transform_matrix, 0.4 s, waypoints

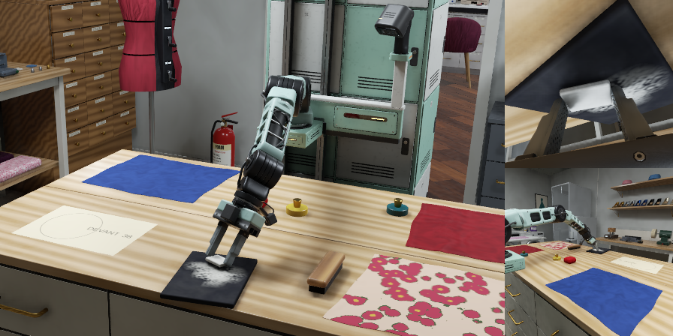R 1027 4 32, 57 -22 -79, 36 93 0, 49. Camera 2324 609 724, -88 -36 -32, -39 92 3
matrix: -0.736 0.362 0.572 1.027 0.285 0.932 -0.222 0.004 -0.614 -0.001 -0.790 0.032; gripper: 0.049

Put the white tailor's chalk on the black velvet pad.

matrix: -0.735 0.361 0.574 1.027 0.285 0.933 -0.221 0.005 -0.615 0.001 -0.789 0.030; gripper: 0.068
